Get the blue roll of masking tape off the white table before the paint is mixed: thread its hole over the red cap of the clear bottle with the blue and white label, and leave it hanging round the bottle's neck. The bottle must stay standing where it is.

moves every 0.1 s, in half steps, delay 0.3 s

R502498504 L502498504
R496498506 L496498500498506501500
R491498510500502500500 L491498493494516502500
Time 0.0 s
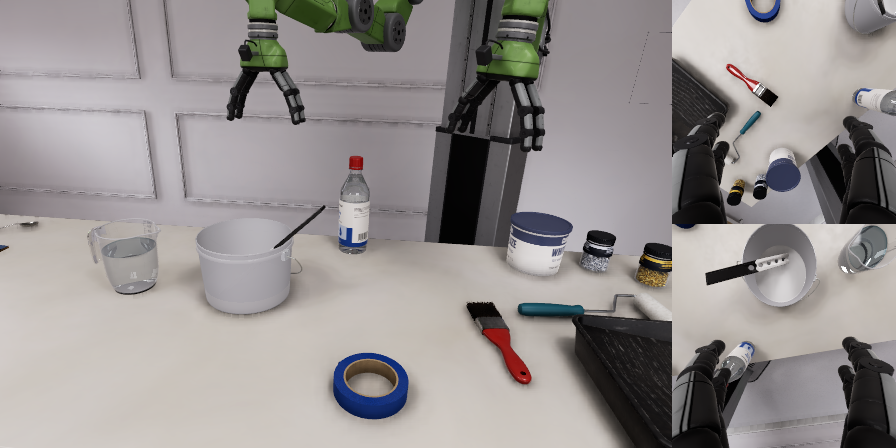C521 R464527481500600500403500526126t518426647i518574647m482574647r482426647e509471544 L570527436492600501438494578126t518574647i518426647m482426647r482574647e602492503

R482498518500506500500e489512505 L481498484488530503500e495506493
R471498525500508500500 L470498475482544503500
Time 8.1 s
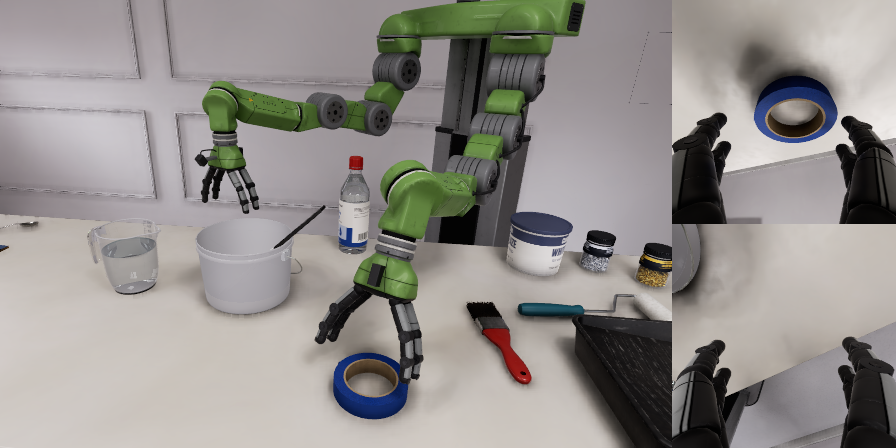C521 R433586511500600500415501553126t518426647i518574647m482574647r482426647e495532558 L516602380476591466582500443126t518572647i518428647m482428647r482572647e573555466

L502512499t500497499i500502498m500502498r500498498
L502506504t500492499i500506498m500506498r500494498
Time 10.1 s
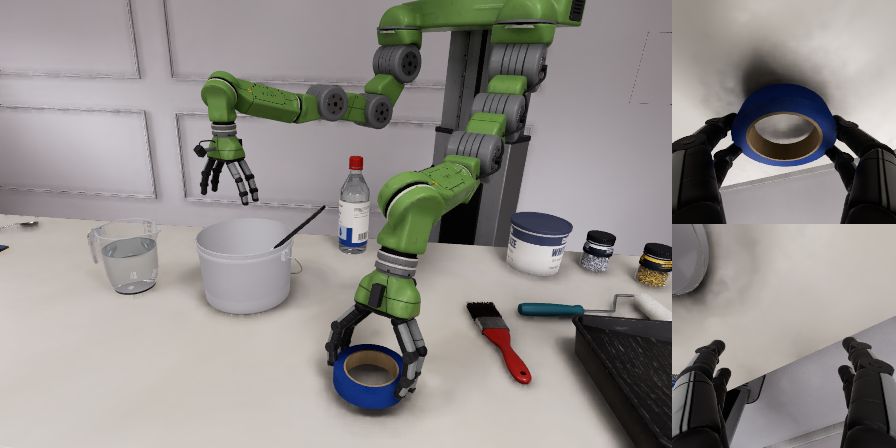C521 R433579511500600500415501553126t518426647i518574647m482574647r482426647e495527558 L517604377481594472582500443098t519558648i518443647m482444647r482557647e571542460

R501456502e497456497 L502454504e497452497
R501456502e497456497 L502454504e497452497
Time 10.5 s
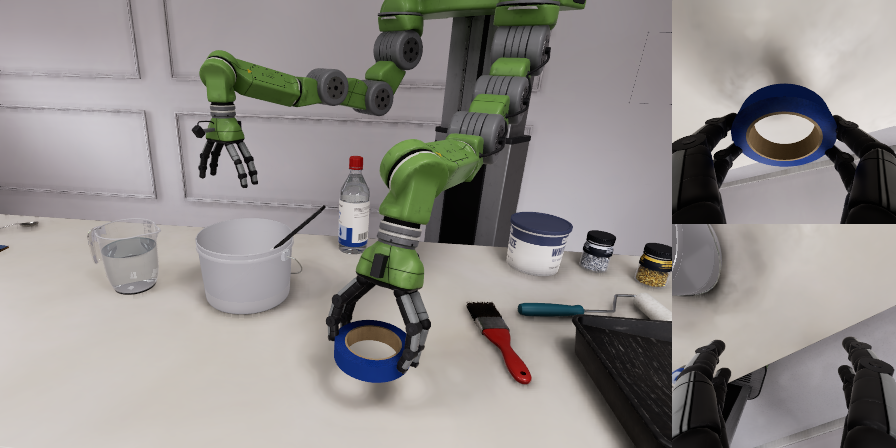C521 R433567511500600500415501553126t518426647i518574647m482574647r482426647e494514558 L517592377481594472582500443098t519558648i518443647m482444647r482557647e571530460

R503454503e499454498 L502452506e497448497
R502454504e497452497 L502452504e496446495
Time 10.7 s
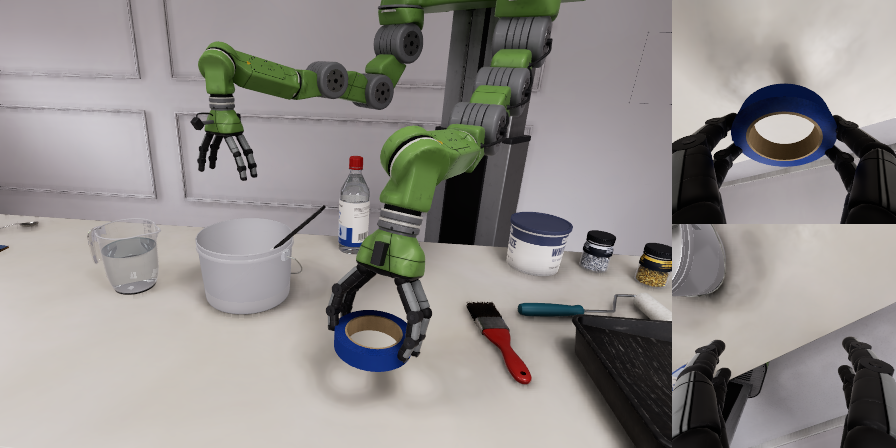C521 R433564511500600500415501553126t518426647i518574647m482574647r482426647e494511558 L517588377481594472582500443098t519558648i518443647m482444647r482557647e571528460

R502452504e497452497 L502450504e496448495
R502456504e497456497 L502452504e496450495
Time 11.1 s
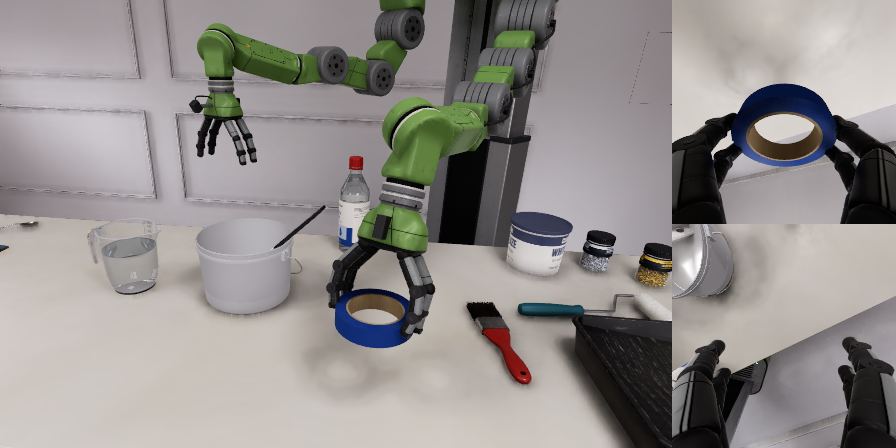C521 R433555511500600500415501553126t518426647i518574647m482574647r482426647e495502558 L517579377481594472582500443098t519558648i518443647m482444647r482557647e571518460

R502456504e497454497 L502452504e496450495
R503458503e497456497 L502454504e496450495
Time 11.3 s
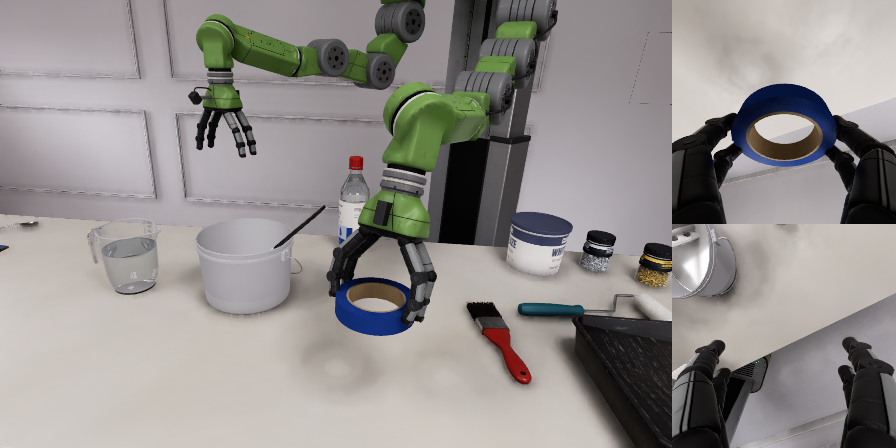C521 R433550511500600500415501553126t518426647i518574647m482574647r482426647e495497558 L517574377481594472582500443098t519558648i518443647m482444647r482557647e571514460

R503464503e497460497 L502462504e496452495
R502474504e497470497 L504474505e496460495
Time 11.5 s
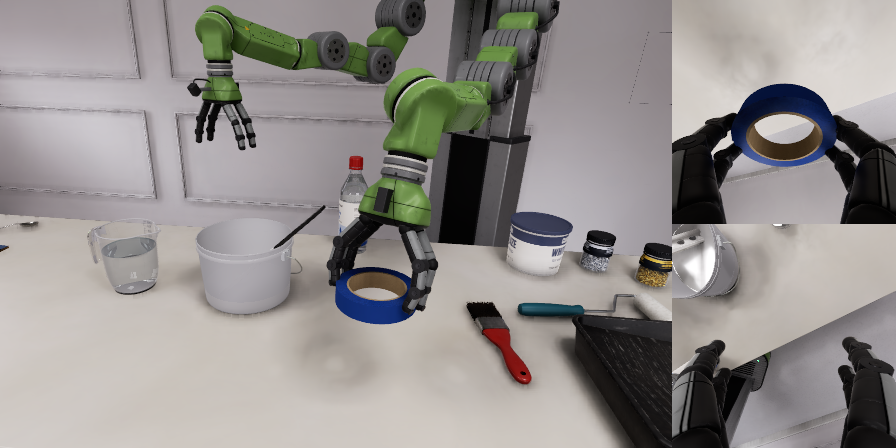C521 R433544511500600500415501553126t518426647i518574647m482574647r482426647e495491558 L517568377481594472582500443098t519558648i518443647m482444647r482557647e571507460

L504486505
R501496502
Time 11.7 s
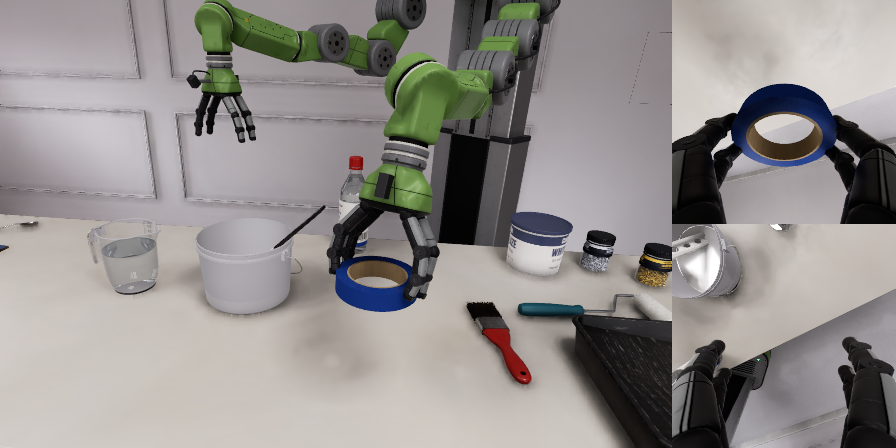C521 R433541511500600500415501553126t518426647i518574647m482574647r482426647e495488558 L517565377481594472582500443098t519558648i518443647m482444647r482557647e571504460

hold
hold
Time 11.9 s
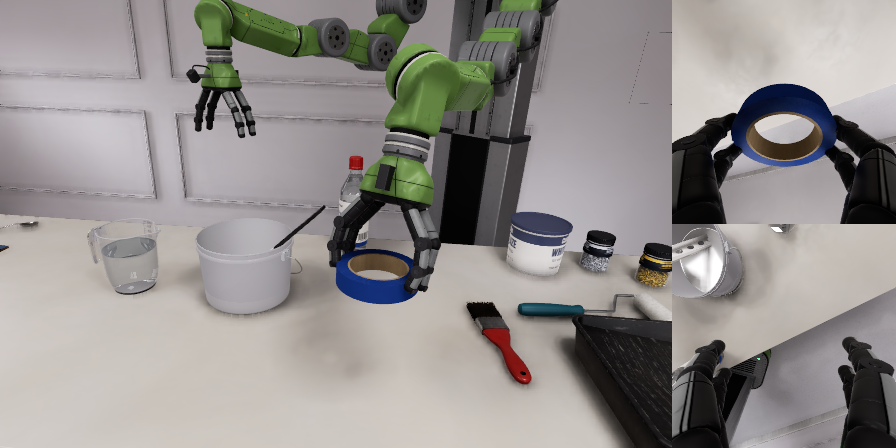C521 R433539511500600500415501553126t518426647i518574647m482574647r482426647e495485558 L517563377481594472582500443098t519558648i518443647m482444647r482557647e571500460

L502496504
hold
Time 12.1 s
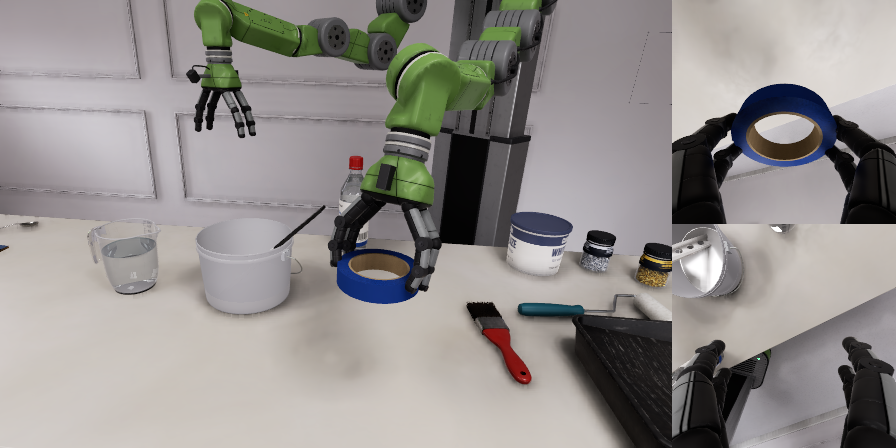C521 R433539511500600500415501553126t518426647i518574647m482574647r482426647e495485558 L517563377481594472582500443098t519558648i518443647m482444647r482557647e571500460

L504488516
L508476529
L512468556501502502500
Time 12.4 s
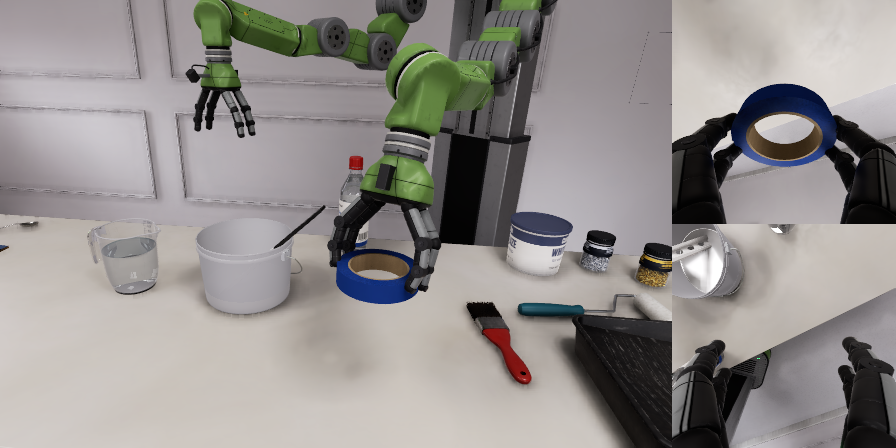C521 R433539511500600500415501553126t518426647i518574647m482574647r482426647e495485558 L517563377481594472582500443098t519558648i518443647m482444647r482557647e571500460

L518462581500506504500
L524466600499510507500
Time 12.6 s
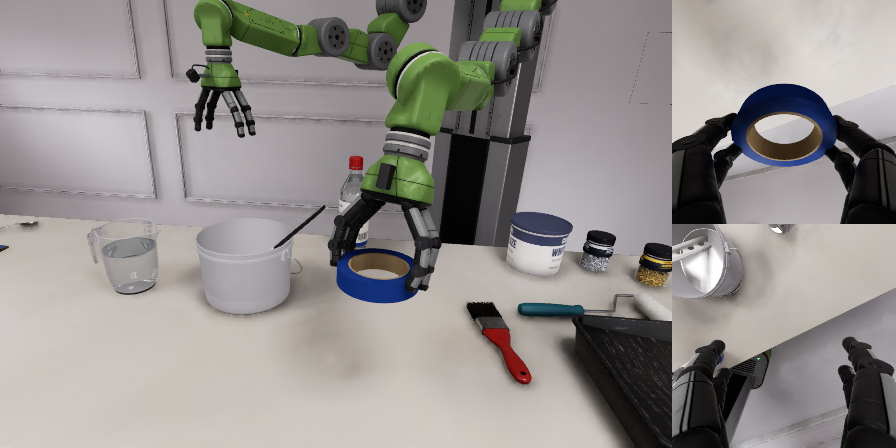C521 R433539511500600500415501553126t518426647i518574647m482574647r482426647e495485558 L517563377481594472582500443098t519558648i518443647m482444647r482557647e571501461

L526472606499512507500
L525478609499514507500
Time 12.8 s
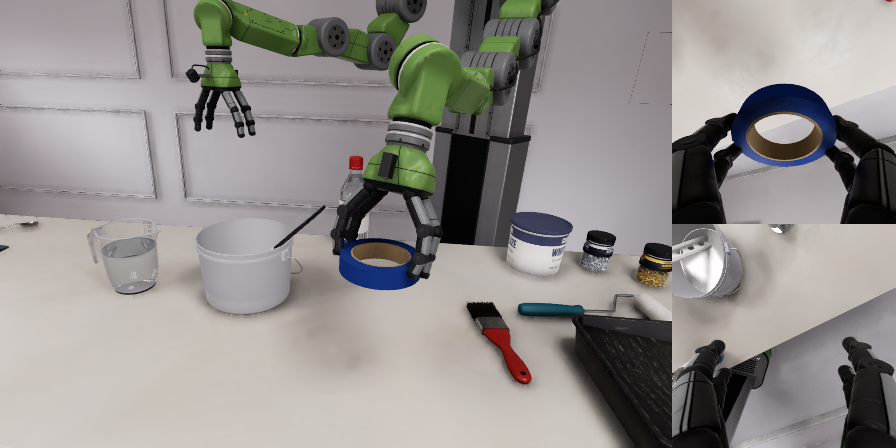C521 R433539511500600500415501553126t518426647i518574647m482574647r482426647e495485558 L518560382480594472582501443098t519558648i518443647m482444647r482557647e573507465

L525480609499516507500
L524484607499516507500
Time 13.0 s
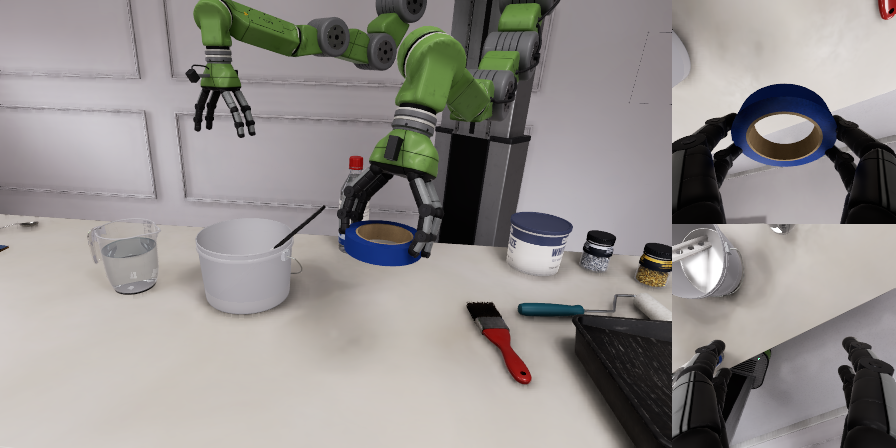C521 R433539511501600500415501553126t518426647i518574647m482574647r482426647e495485558 L521556392476593471580502440098t519558648i518443647m482444647r482557647e578515473

Re497498497 L524486607499516507500e539540568
L523486609498514505500
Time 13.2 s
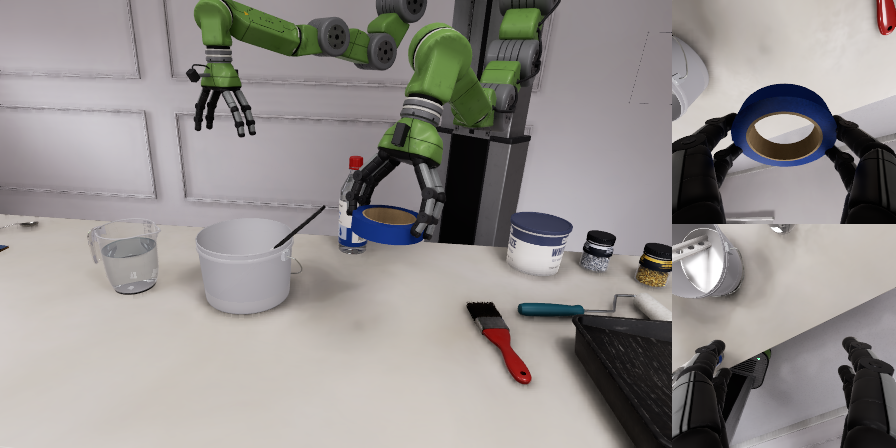C521 R433539511501600500415501553126t518426647i518574647m482574647r482426647e494485558 L523554403472592471577503437098t519558648i518443647m482444647r482557647e582521481

L523486609498514505500
L523486609499516507500
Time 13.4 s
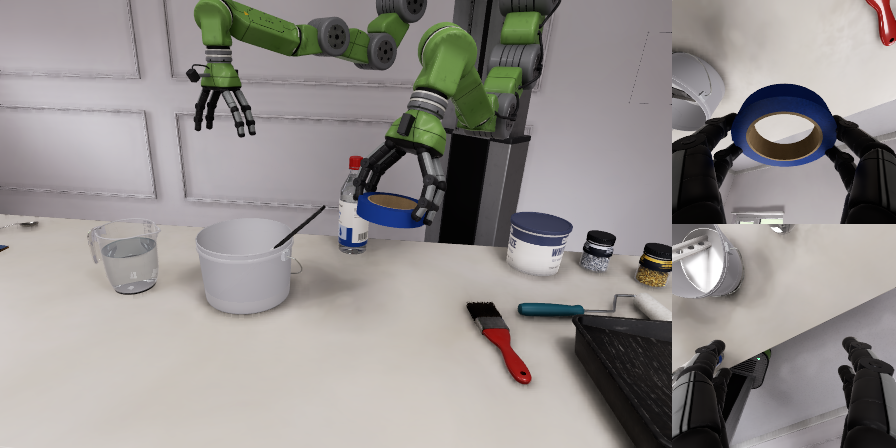C521 R433539511501600500415501553126t518426647i518574647m482574647r482426647e494485558 L526552414468591472573505432098t519558648i518443647m482444647r482557647e587526490

L523488609499516507500
L523488609497516508500t500486501m501527500r501471500
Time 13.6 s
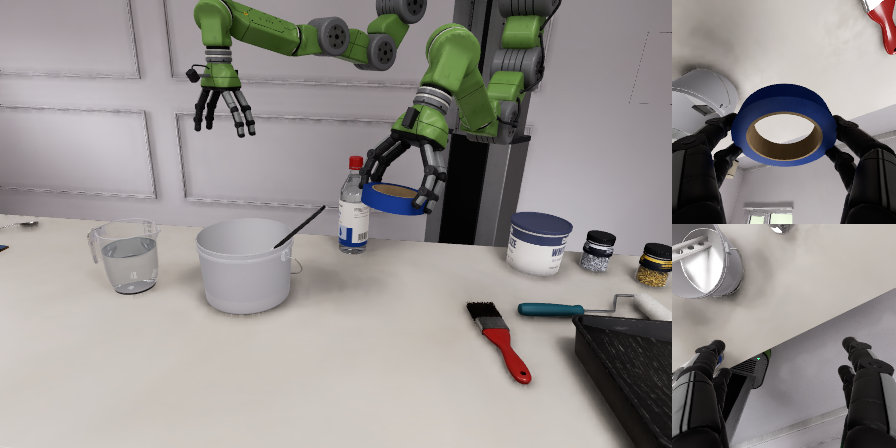C521 R433539511501600500415501553126t518426647i518574647m482574647r482426647e494485558 L528550425465589472570505429098t519558648i518443647m482444647r482557647e592530498

L522490608497514508500
L521492610497514508500
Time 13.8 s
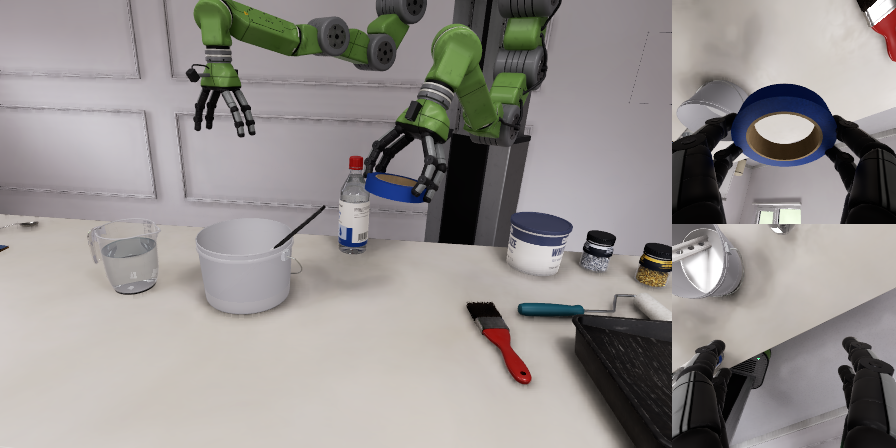C521 R433539511501600500415501553126t518426647i518574647m482574647r482426647e494484558 L531549439460588473565506424098t519558648i518443647m482444647r482557647e600533510

L521492610497514508500
L521492610494516507500
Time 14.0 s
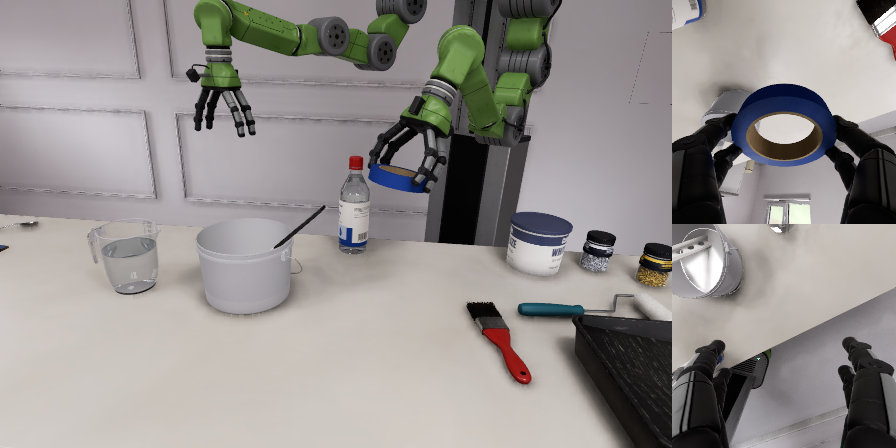C521 R433539511501600500415501553126t518426647i518574647m482574647r482426647e494484558 L533548448457587474562506421098t519558648i518443647m482444647r482557647e603534514

L521492610494516507500
L519492611496514506500
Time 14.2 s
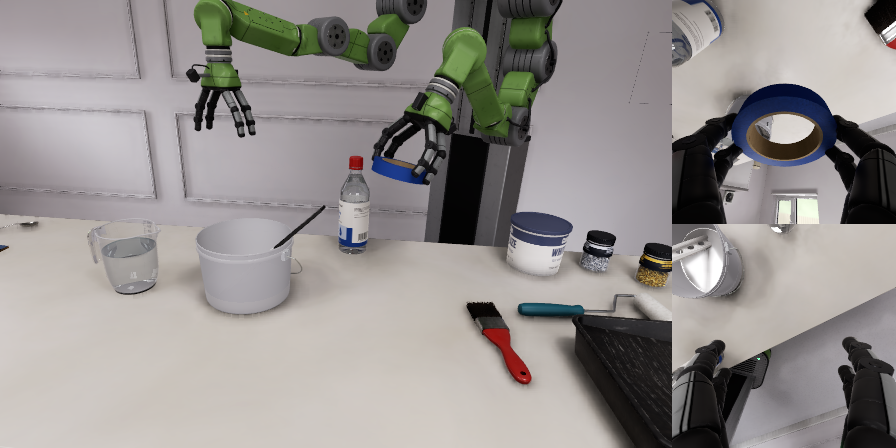C521 R433539511501600500415501553126t518426647i518574647m482574647r482426647e494484558 L535547459454585474558507419098t519558648i518444647m482445647r482557647e610535522

L517492610496514506500
L515494611494514502500e596470487
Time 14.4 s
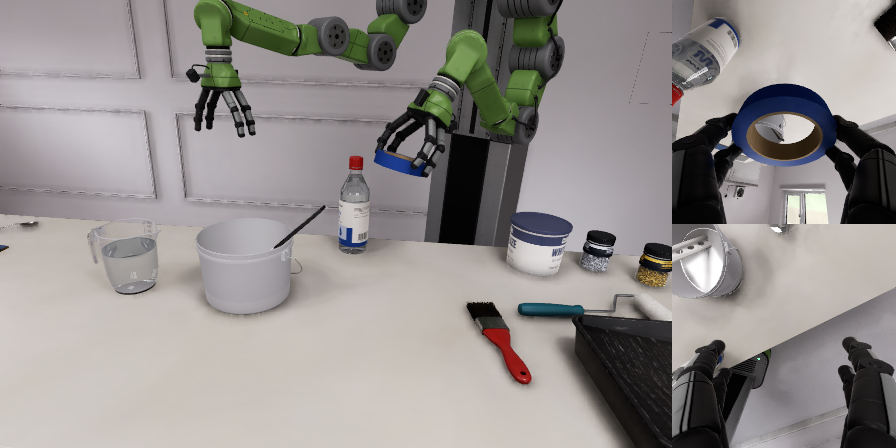C521 R433539511501600500415501553126t518426647i518574647m482574647r482426647e494484558 L537546470450583474553506416098t519558648i518444647m482445647r482557647e618534529

L512494609493512499500e587466449
L506494604495510498500
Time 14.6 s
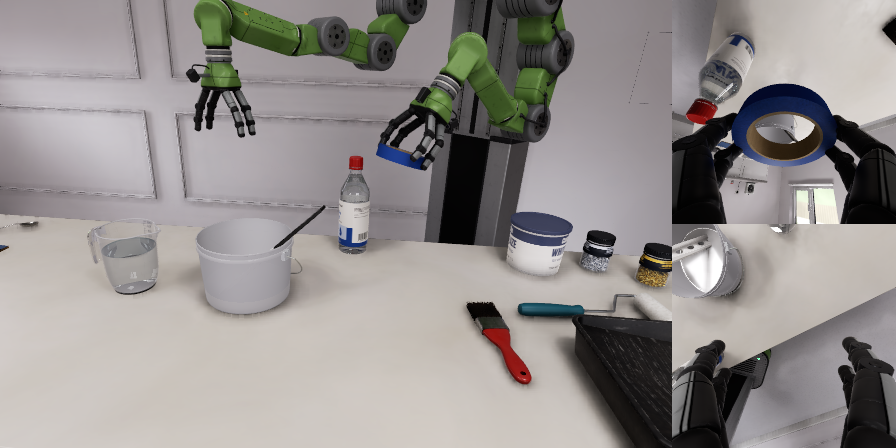C521 R433539512501600500415501553126t518426647i518574647m482574647r482426647e494484558 L539545482448581475549505413098t519558648i518444647m482445647r482557647e628533533

L499496593497508499500
L493498568
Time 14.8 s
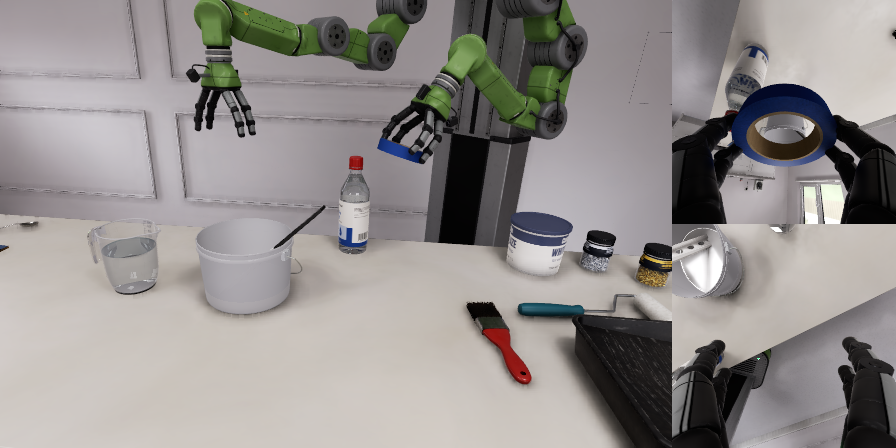C521 R433539512501600500415501553126t518426647i518574647m482574647r482426647e494484558 L541544493446580476545503411098t519558648i518444647m482445647r482557647e638530532

L490498543500504500500
L492498523500502500500i501525500m501527500r501470500
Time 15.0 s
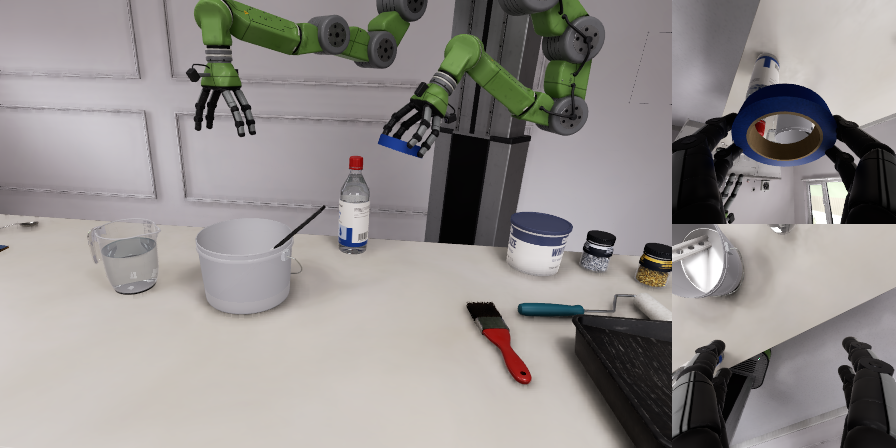C521 R433539511501600500415501553126t518426647i518574647m482574647r482426647e494484558 L541543504445580475542501409098t519558648i518444647m482445647r482557647e645527524

hold
L502498504
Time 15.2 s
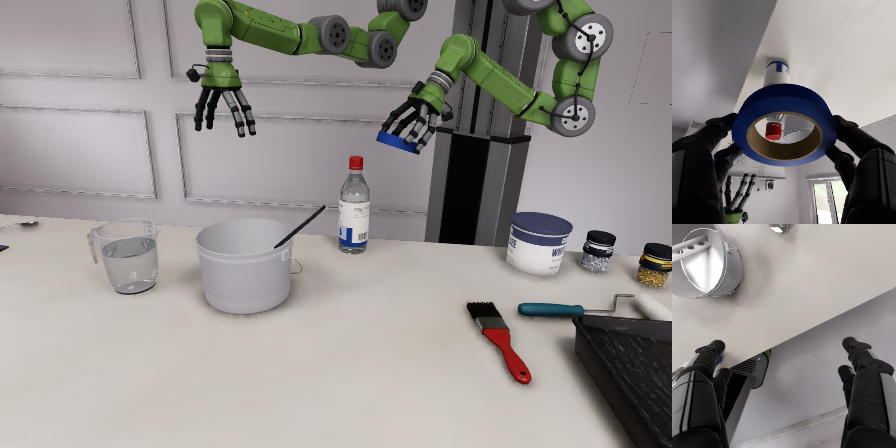C521 R433539511500600500415501553126t518426647i518574647m482574647r482426647e494484558 L541543511445580476540500409098t519558648i518444647m482445647r482557647e643527516

hold
hold
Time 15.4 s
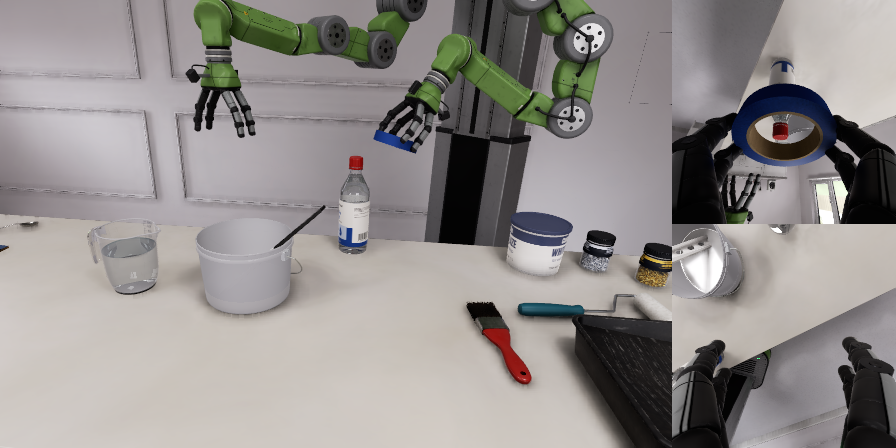C521 R433539511500600500415501553126t518426647i518574647m482574647r482426647e494484558 L540543514445580476540500408098t519558648i518444647m482445647r482557647e642527514

L492500497
L482502492
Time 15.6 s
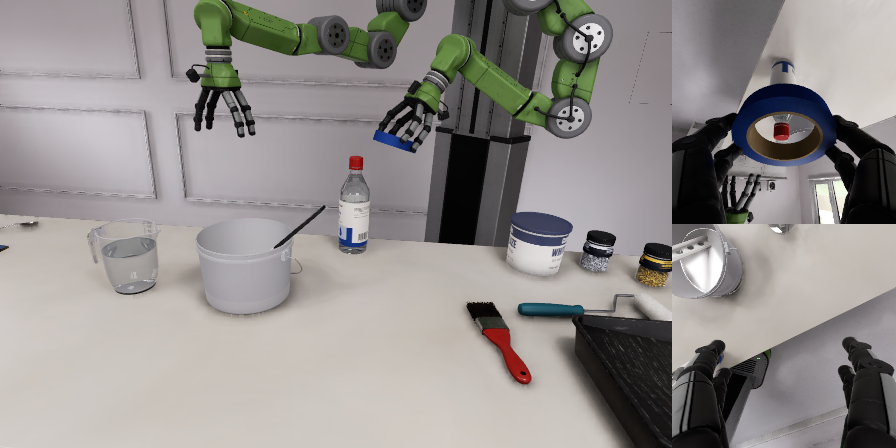C521 R433539511500600500415501553126t518426647i518574647m482574647r482426647e494484558 L540543514445580476540500408098t519558648i518444647m482445647r482557647e641527514

L464502487
L451502481
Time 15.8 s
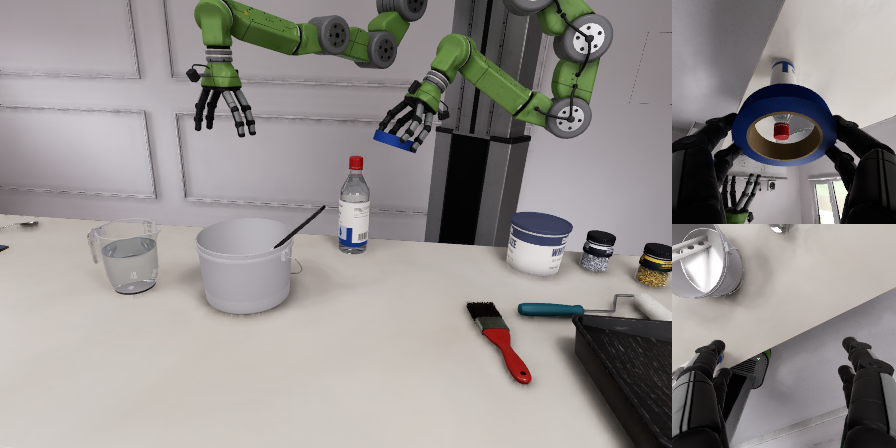C521 R433539511500600500415501553126t518426647i518574647m482574647r482426647e494484558 L540543514445580476540500408098t519558648i518444647m482445647r482557647e641527515

L443500478500500500500
L442502479
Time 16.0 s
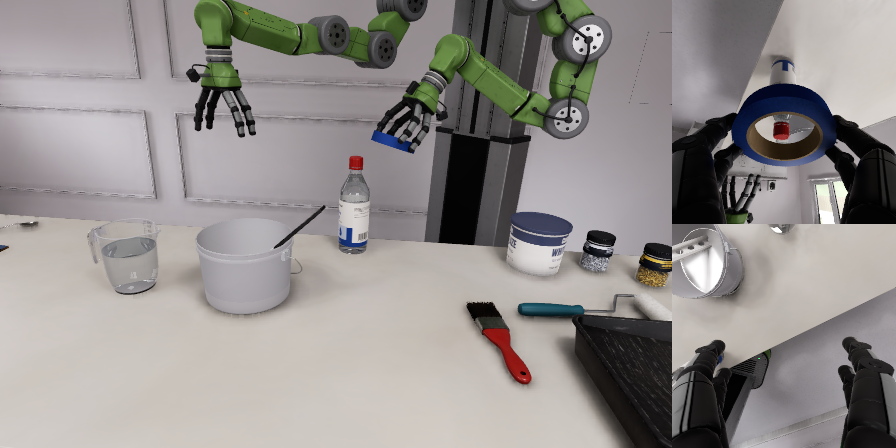C521 R433539511500600500415501553126t518426647i518574647m482574647r482426647e494484558 L538543513445580476540500408098t519558648i518444647m482445647r482557647e640528516

L442508479502500499500
L445514477
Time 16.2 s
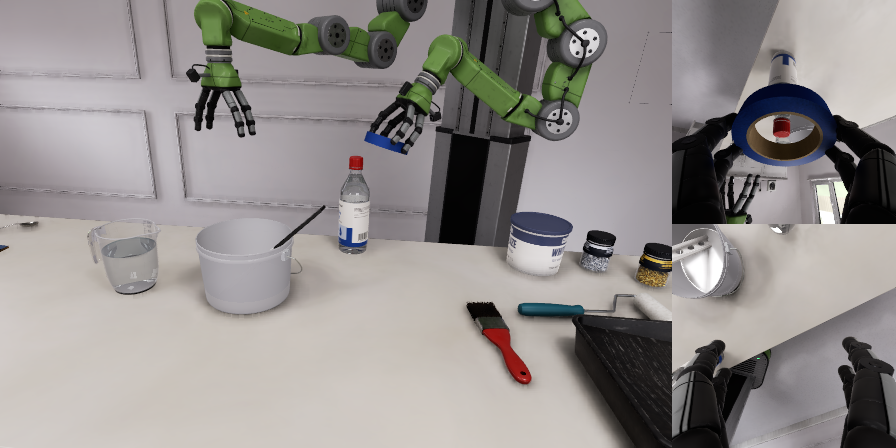C521 R433539511500600500415501553126t518426647i518574647m482574647r482426647e494484558 L532544511445580476540500408098t519558648i518444647m482445647r482557647e634530519

L456526481500500500500i501525500m501527500r501469500
L467540488
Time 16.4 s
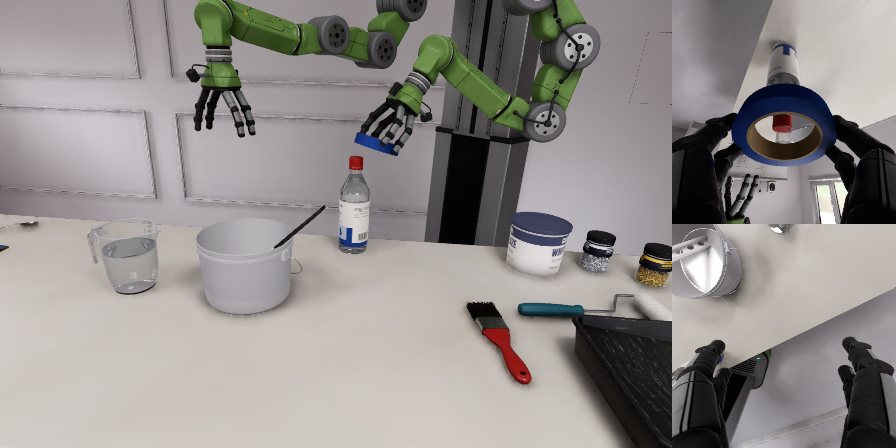C521 R433539511500600500415501553126t518426647i518574647m482574647r482426647e494484558 L526544509445580476540500408098t519558648i518444647m482445647r482557647e628531521

L482550494
L497556499
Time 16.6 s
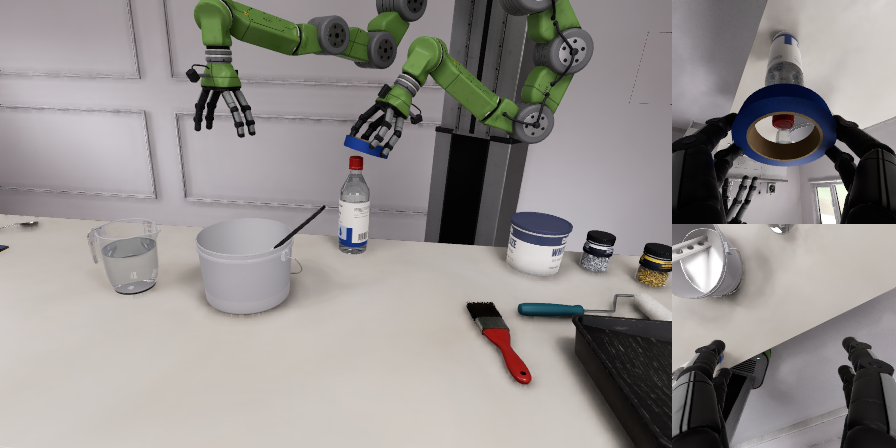C521 R433539511500600500415501553126t518426647i518574647m482574647r482426647e494484558 L520546506446581477540500408098t519558648i518444647m482445647r482557647e621532522

L508558503498500505500
L510558504496500506500
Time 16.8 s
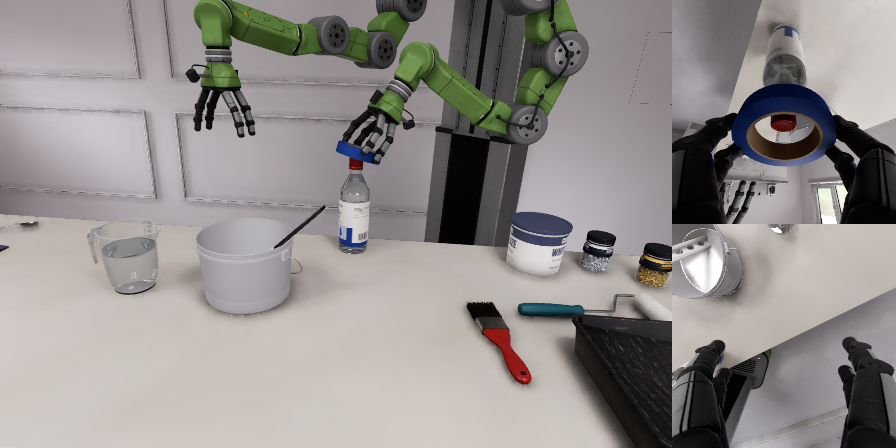C521 R433539511500600500415501553126t518426647i518574647m482574647r482426647e494484558 L516550505446581477540500408098t519558648i518444647m482445647r482557647e619533522

L509552505495500509500
L506548504496500510500
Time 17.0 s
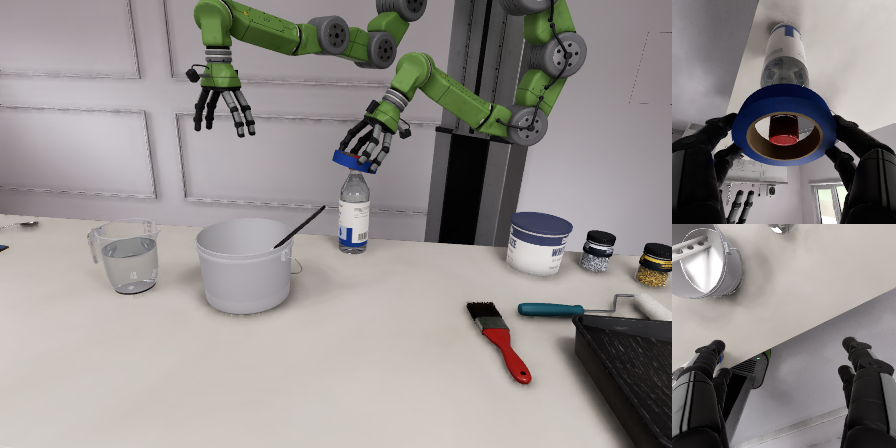C521 R433539511500600500415501553126t518426647i518574647m482574647r482426647e494484558 L515558504446581477540500408098t519558648i518444647m482445647r482557647e622535522

L505540502496500512500
L505532502496500510500t499486501i501525500m501527500r501469500
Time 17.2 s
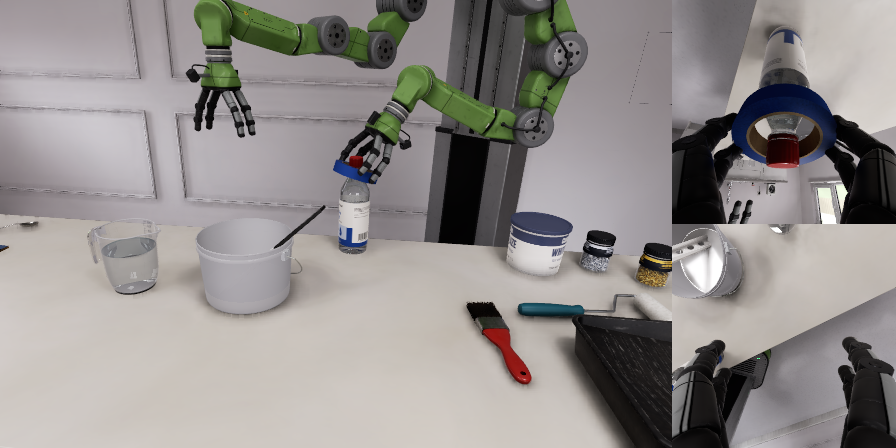C521 R433539511500600500415501553126t518426647i518574647m482574647r482426647e494484558 L515562504445580476540500408098t519558648i518444647m482445647r482557647e624535522

L503522503495500509500i501525500m501527500r501469500
L503514503i501525500m501527500r501469500
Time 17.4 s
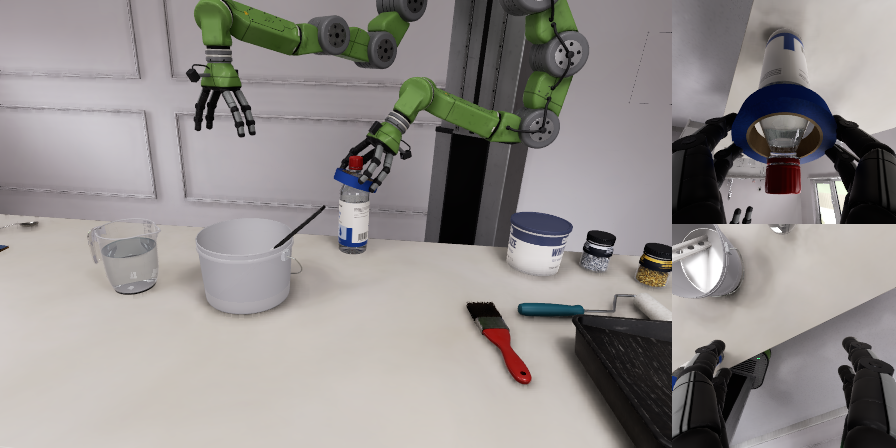C521 R433539511500600500415501553126t518426647i518574647m482574647r482426647e494484558 L516567505442577475540500408098t519558648i518443647m482445647r482557647e628535522

L504508500499502503500i501525500m501527500r501469500
L502508499i501525500m501527499r501469499
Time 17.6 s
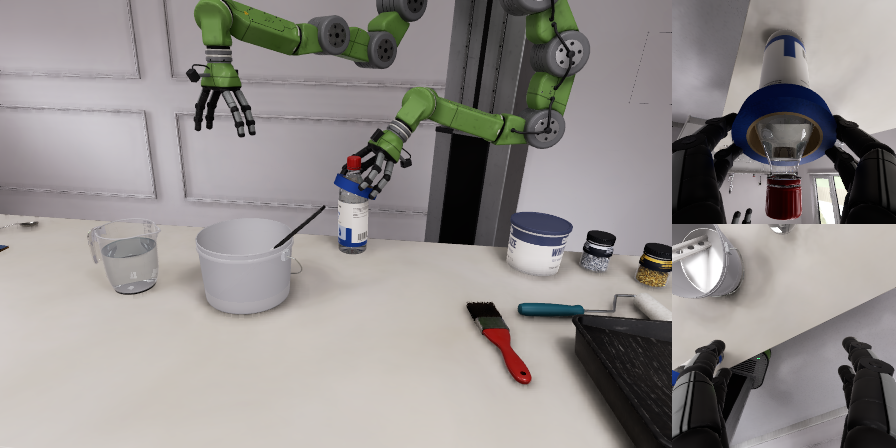C521 R433539511500600500415501553126t518426647i518574647m482574647r482426647e494484558 L516571505439575473540500408098t519558648i518443647m482445647r482557647e630535521

Li501525500m501527499r501469499
Li501525500m501527500r501469500
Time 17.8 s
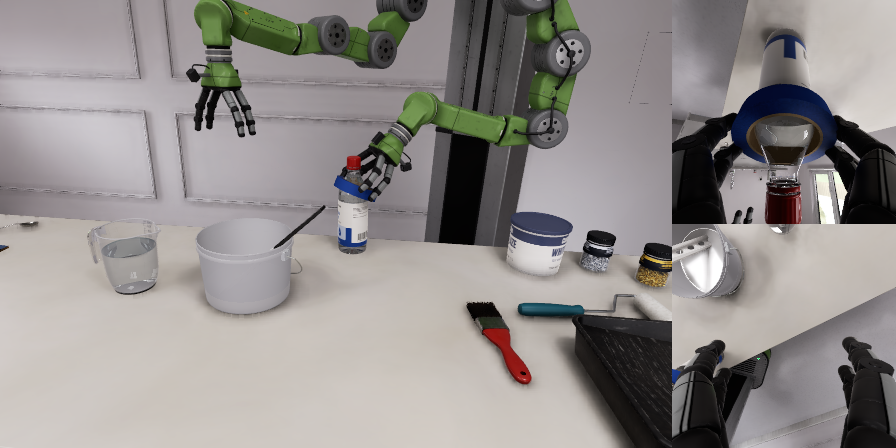C521 R433539511500600500415501553126t518426647i518574647m482574647r482426647e494484558 L516572505437573473540500408098t518558648i518444647m482445647r482557647e632535521

Lt500488501i501521501m501523501r501474501
Lt500495501i500509501m500510501r500489501
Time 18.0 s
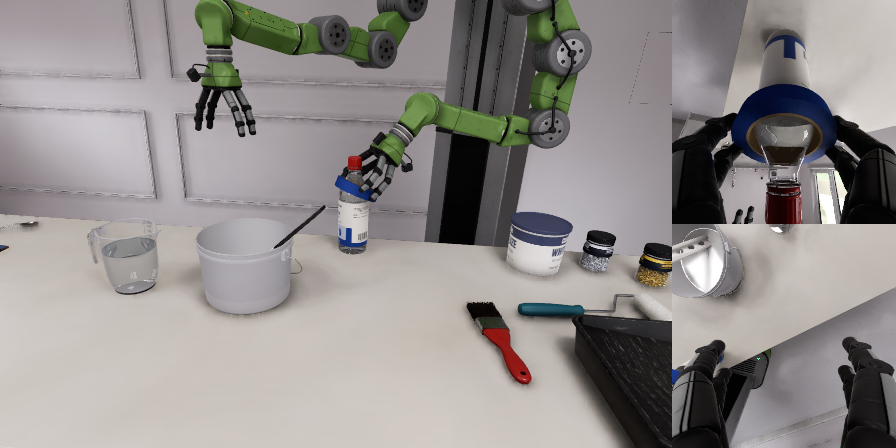C521 R433539512500600499415501553126t518426647i518574647m482574647r482426647e494484558 L516572505437573473539500408098t518558648i518444647m482445647r482557647e632535521

Lt500501500i500499500m500499500r500501500
Lt500501500i500499500m500499500
Lt500501500i500498500m500498500r500501500
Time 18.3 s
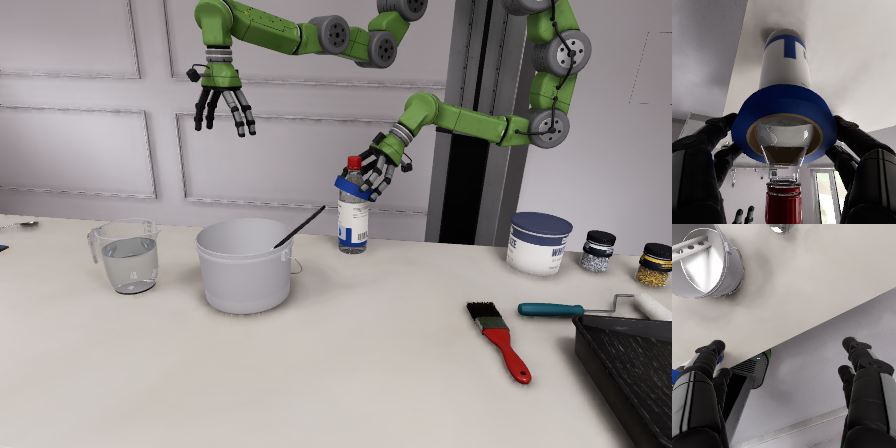C521 R433539511500600500415501553126t518426647i518574647m482574647r482426647e494484558 L516572505437573473539500408099t518558648i518444647m482445647r482557647e632535521

Lt500502500i500499500m500498500r500502500
Lt500505500i500496500m500496500r500504500
